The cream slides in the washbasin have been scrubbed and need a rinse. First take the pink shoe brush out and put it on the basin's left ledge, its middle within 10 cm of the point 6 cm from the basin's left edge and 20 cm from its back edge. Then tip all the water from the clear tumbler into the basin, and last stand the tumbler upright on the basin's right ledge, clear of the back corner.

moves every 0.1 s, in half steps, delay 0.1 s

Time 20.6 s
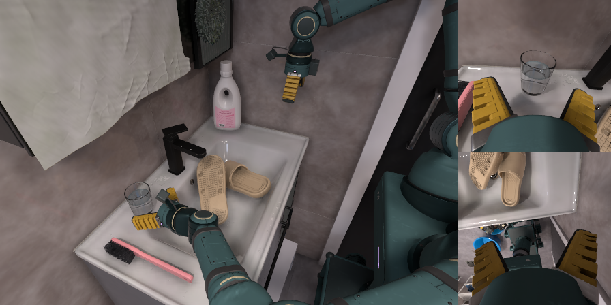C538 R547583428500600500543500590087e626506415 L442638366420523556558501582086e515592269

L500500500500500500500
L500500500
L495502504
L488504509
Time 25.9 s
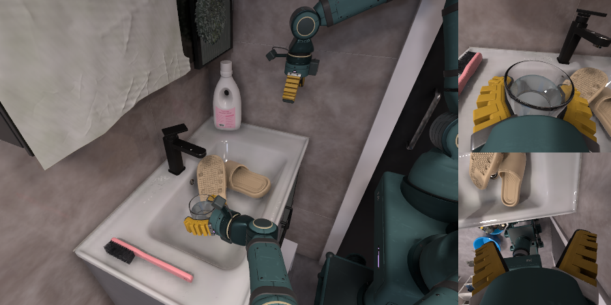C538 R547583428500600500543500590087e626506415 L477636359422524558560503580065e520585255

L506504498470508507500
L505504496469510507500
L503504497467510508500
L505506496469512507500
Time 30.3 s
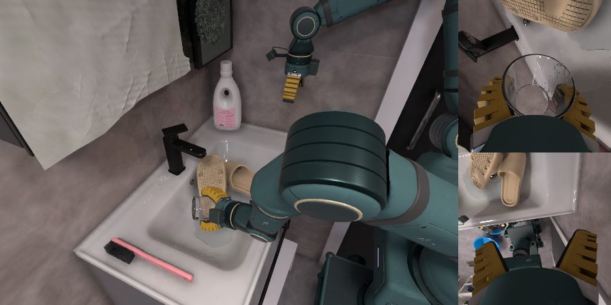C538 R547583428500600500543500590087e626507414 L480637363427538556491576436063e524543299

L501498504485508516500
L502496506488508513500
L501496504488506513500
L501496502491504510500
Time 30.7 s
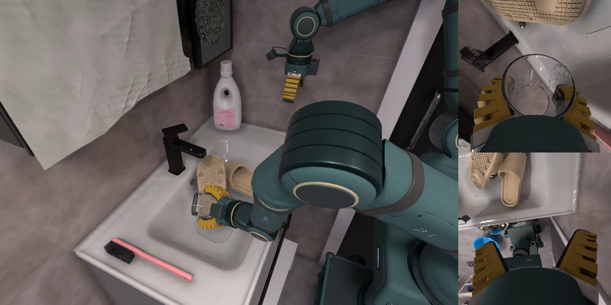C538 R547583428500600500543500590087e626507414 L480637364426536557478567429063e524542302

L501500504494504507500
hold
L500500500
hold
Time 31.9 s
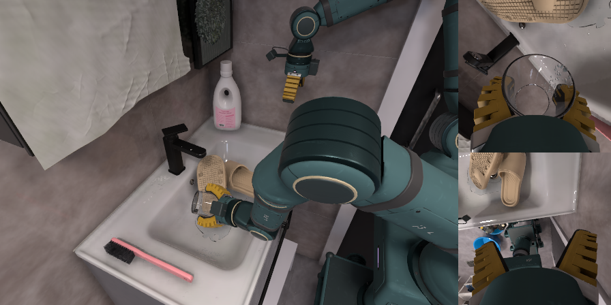C538 R547583428500600500543500590087e626507414 L480636365426535557475565428063e524542303

L506496504522490479500
L506496504524490478500
L506496504527488479500
L506498504524488478500
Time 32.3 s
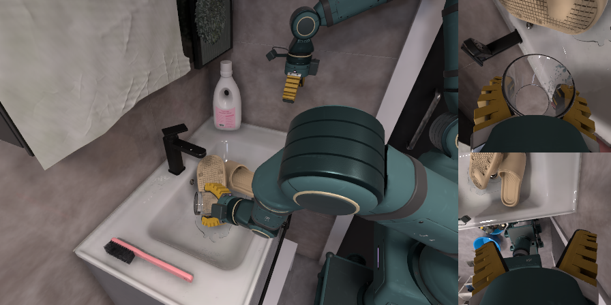C538 R547583428500600500543500590087e626507414 L481636366427537557491578439063e524543299

L507498506524490478500
L505498507524490478500
L505498507526488478500
L507498506527488479500
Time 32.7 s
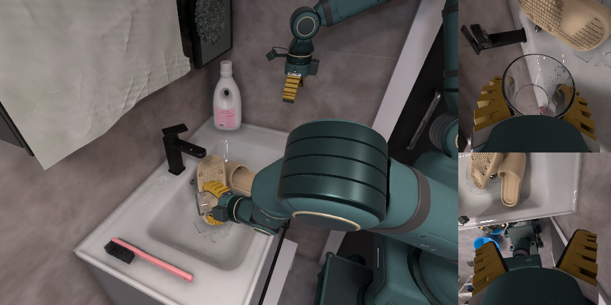C538 R547583428500600500543500590087e626507414 L482636367428538558510588454063e523544295

L507496508526488478500
L507496508524490478500
L507496506524490478500
L507498508523488476500
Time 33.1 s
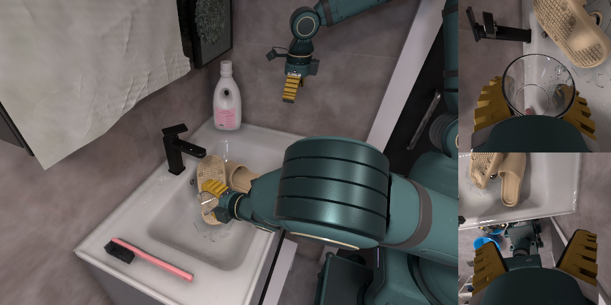C538 R547583428500600500543500590087e626507414 L484635369430539559529592473063e522546292

L508498510523488476500
L509496512523488476500
L508496510523488476500
L509496512523490476500
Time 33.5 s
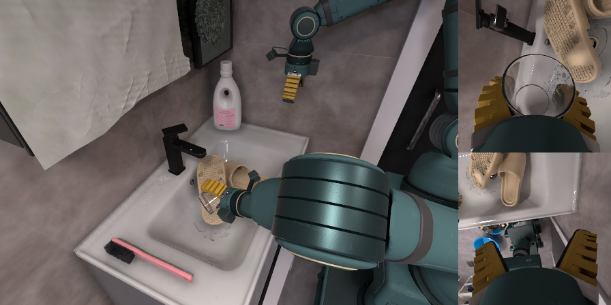C538 R547583428500600500543500590087e626507414 L486635371431542560547588493063e521548288

L507498514523490476500
L508498516524488478500
L510500515524488478500
L513500517523490476500
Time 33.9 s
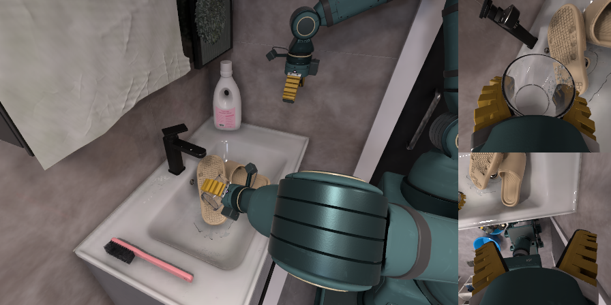C538 R547583428500600500543500590087e626507414 L487634374434543562562578513063e520552286

L513496519523490476500
L514496520523488476500
L513498523523490476500
L514500527523492475500
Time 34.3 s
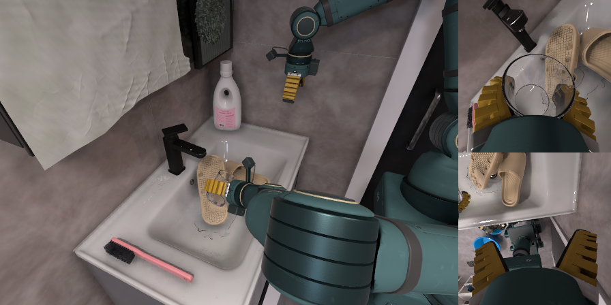C538 R547583428500600500543500590087e626507414 L490634378436544564573561531063e518556284

L519500534522492473500
L524498540522492473500
L526498548522494473500
L527498550523494475500
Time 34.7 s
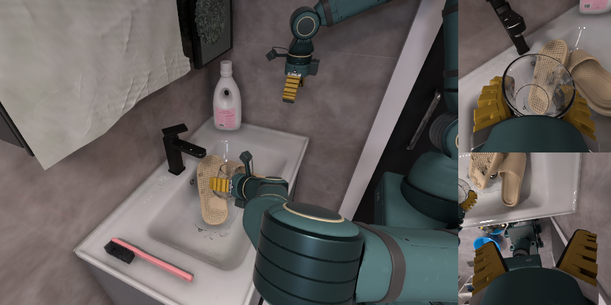C538 R547583428500600500543500590087e626507414 L494634386441545567581539544063e516562284

L528500552523494475500
L528500553520494473500
L530500559517498477500
L530500559512502485500
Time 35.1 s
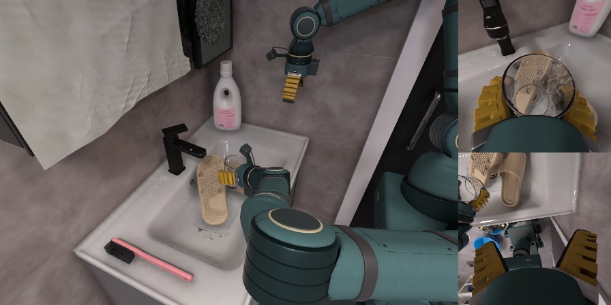C538 R547583428500600500543500590087e626507414 L501634397447546572584515553063e513570289

L530502557507506491500
L529502555503510497500
L530504559501512497500
L530506559501512497500
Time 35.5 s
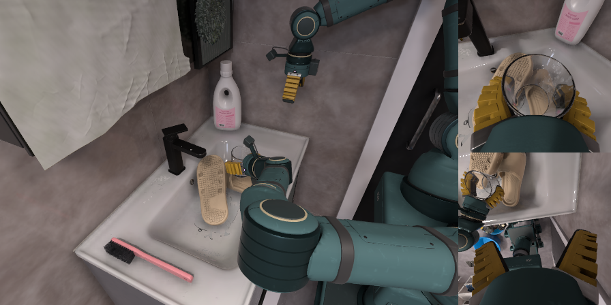C538 R547583428500600500543500590087e626507414 L507634410454545576587505550063e512575298

L530506559502510499500
L534504556502510499500
L534504556499512498500e506502551
L532504558499512498500
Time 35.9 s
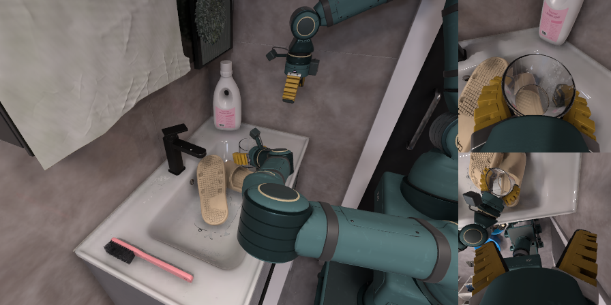C538 R547583428500600500543500590087e626507414 L514636422461545580590503543063e513578309

L532504558501512497500
L532506557501510497500
L532502557500510500500
L534502556500512500500
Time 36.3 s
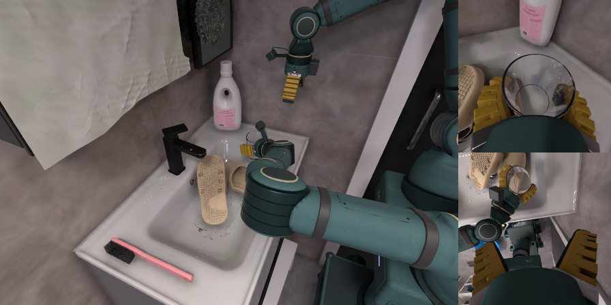C538 R547583428500600500543500590087e625506415 L521637435469545583594501535063e515579320

L535504555500512500500
L535502555500512500500
L536502557500512500500
L533500554500512500500
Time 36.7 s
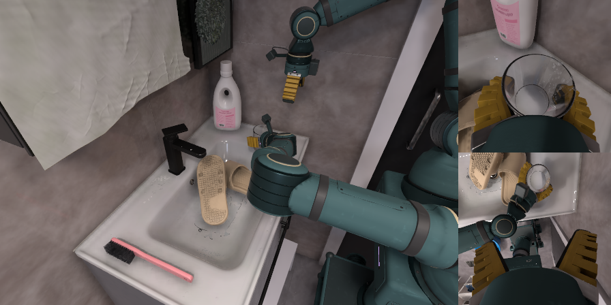C538 R547583428500600500543500590087e625506415 L529638448476546586596502526063e519581331

L532502552500512500500
L530500546500510500500
L525500538500508500500
L519500527500506500500
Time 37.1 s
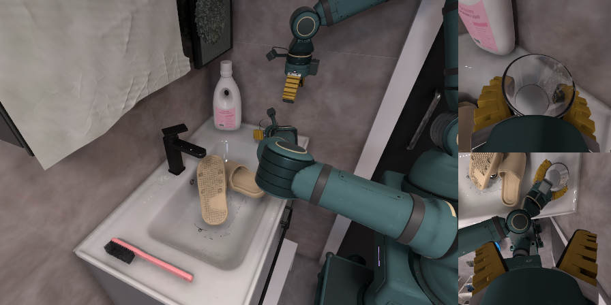C538 R547583428500600500543500590087e625506415 L536638459483546587598502518063e524582341

L509500514
hold
hold
L500502504
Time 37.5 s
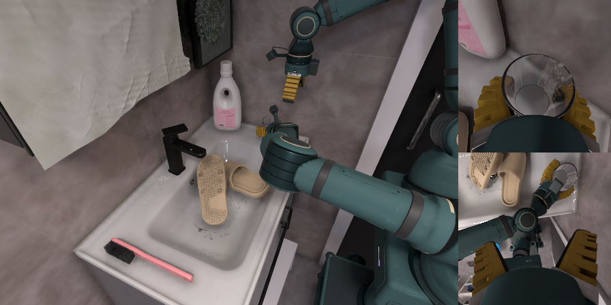C538 R547583428500600500543500590087e625506415 L538638463486546588599502515063e526582345

L502506512499500498500
L504510516
L504512516497500499500
L502512512497500499500
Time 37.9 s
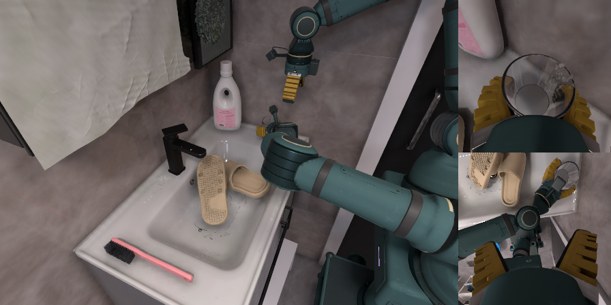C538 R547583428500600500543500590087e625506415 L539640465486546588599501515063e527583346

L501510508
L501510502
L502508499
L500506500
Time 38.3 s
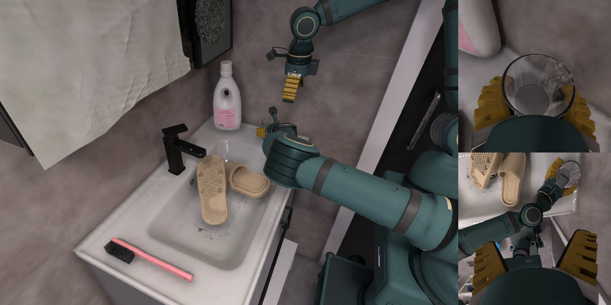C538 R547583428500600500543500590087e625506415 L539642467486547587599501515063e529584349

L500504500
hold
hold
L500502500499500498515
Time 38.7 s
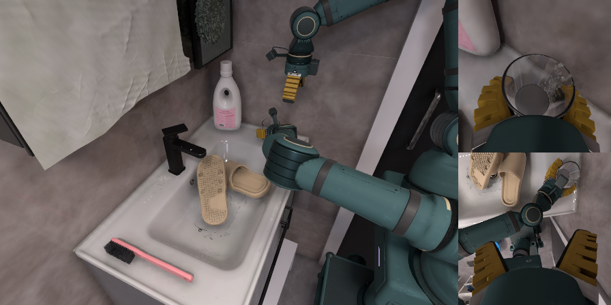C538 R547583428500600500543500590087e625506415 L539643467486547587599501515063e529585349

hold
L500502500500500500500
hold
hold
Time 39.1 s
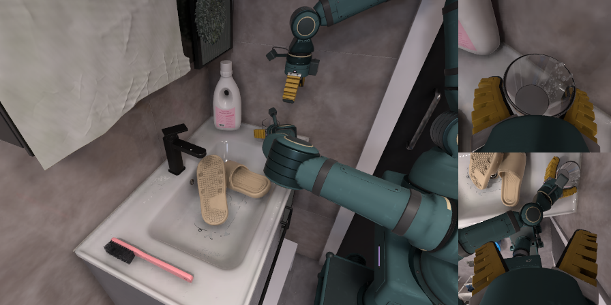C538 R547583428500600500543500590087e625506415 L539643467487548587599500515086e529585349

hold
L500500494
L503500484
L504498471
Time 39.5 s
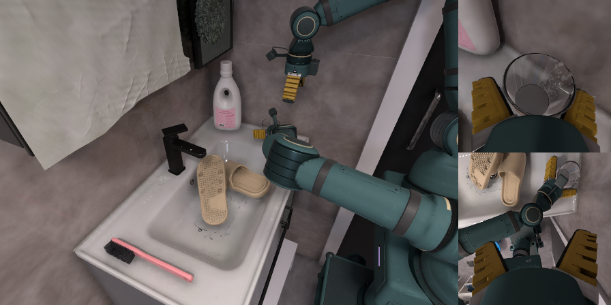C538 R547583428500600500543500590087e625506415 L539644466487548587599500515087e529585349

L507496457
L510492447
L509490443
L509488443
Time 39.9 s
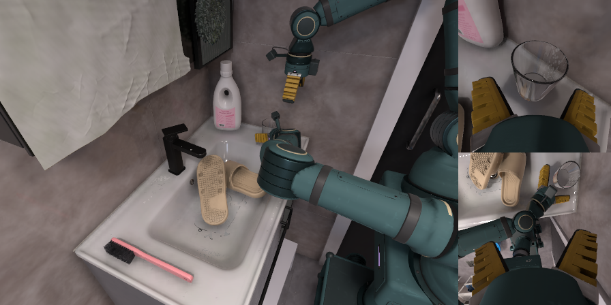C538 R547583428500600500543500590087e625506415 L541643458486548587599500515087e524584341

L511486443
L510482445
L508480446
L506478449
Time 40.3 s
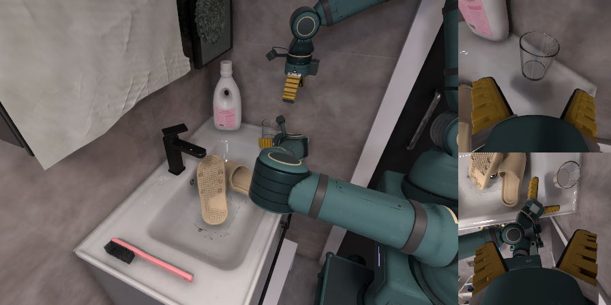C538 R547583428500600500543500590087e625506415 L543639445486547587599500515087e519582331

L506478453
L507478461
L506480470
L506488481
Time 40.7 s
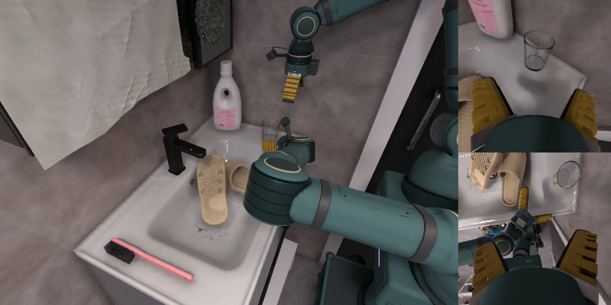C538 R547583428500600500543500590087e625506415 L544634435486547587599500515087e516577322

hold
hold
hold
hold
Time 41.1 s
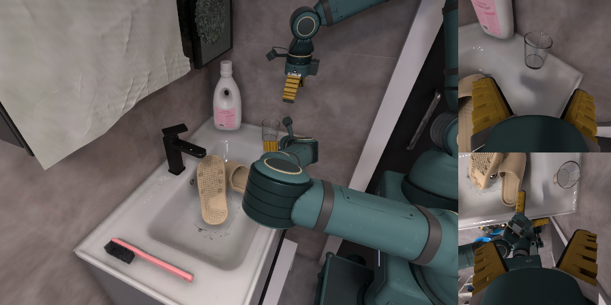C538 R547583428500600500543500590087e625506415 L545633432486547587599500515087e516576320

hold
hold
hold
hold
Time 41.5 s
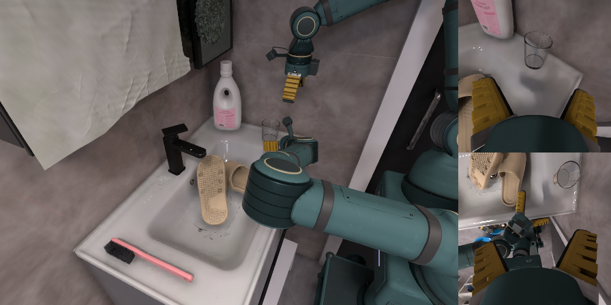C538 R547583428500600500543500590087e625506415 L545633432487548587599500515087e516576320

hold
hold
hold
hold
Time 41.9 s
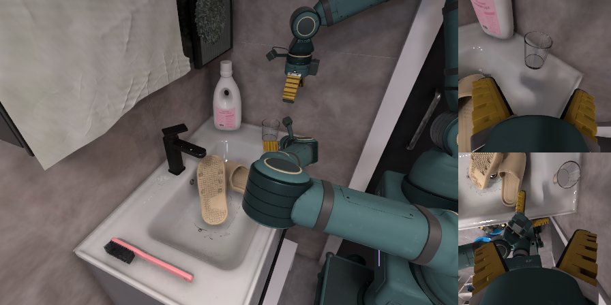C538 R547583428500600500543500590087e625506415 L545633432487548587599500515087e516576320

hold
hold
hold
hold
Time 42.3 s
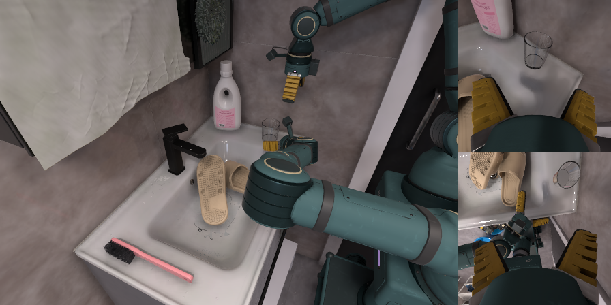C538 R547583428500600500543500590087e625506415 L545633432487548587599500515087e516576320

done
